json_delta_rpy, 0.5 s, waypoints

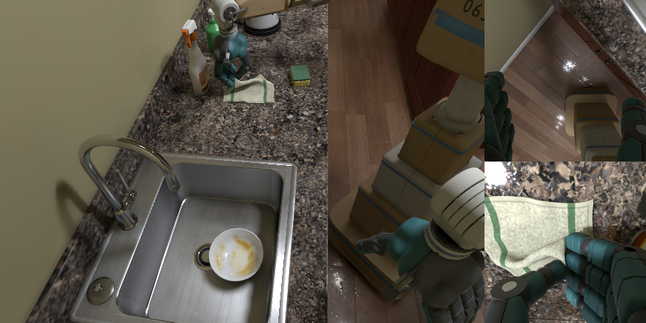R 451 -625 937, -8 -8 -99, 75 -66 0, 0, tips 0 -11 178, 43 12 183, 14 12 183, -14 12 183, -43 12 183. L 653 242 1037, 0 0 -100, 0 -100 0, 156, tips 0 97 180, 43 -93 183, 14 -93 183, -14 -93 183, -43 -93 183. Camera 974 258 1650, -32 -56 -77, -81 58 -8

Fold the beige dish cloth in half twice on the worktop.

{"right": {"position": {"x": 6.0, "y": 8.3, "z": -16.0}, "rotation": {"roll": 0.0, "pitch": -0.1, "yaw": 0.1}, "thumb": {"thumb_x": 0.0, "thumb_y": 14.9, "thumb_z": -7.0}, "index": {"index_x": 0.0, "index_y": -6.4, "index_z": -2.3}, "middle": {"middle_x": 0.0, "middle_y": -6.4, "middle_z": -2.3}, "ring": {"ring_x": 0.0, "ring_y": -6.4, "ring_z": -2.3}, "little": {"little_x": 0.0, "little_y": -6.4, "little_z": -2.3}}, "left": {"position": {"x": -0.2, "y": 0.1, "z": 0.2}, "rotation": {"roll": -0.1, "pitch": -0.1, "yaw": 0.0}}}
